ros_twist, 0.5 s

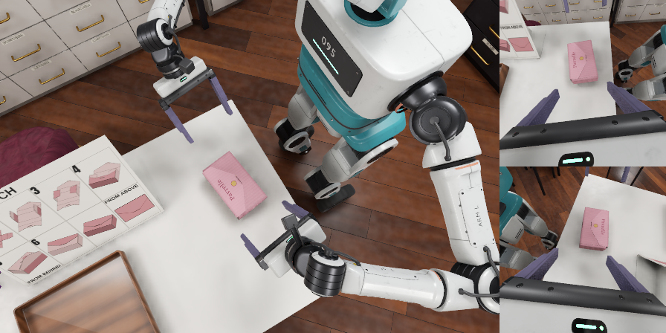R 424 -80 981, -9 56 -82, 99 16 0, 120. L 418 226 982, 10 -57 -82, -99 -17 -1, 120. Base. Camera 482 313 1793, -11 -27 -95, -88 48 -3

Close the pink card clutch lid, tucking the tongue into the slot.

right_twist: {linear: {x: 0.004, y: -0.034, z: 0.010}, angular: {x: 0.00, y: 0.00, z: 0.00}}
right_gripper: {position: 0.128}
left_twist: {linear: {x: -0.009, y: 0.035, z: 0.008}, angular: {x: 0.00, y: 0.00, z: 0.00}}
left_gripper: {position: 0.128}
cmd_vel: {linear: {x: 0.000, y: 0.000}, angular: {z: 0.000}}
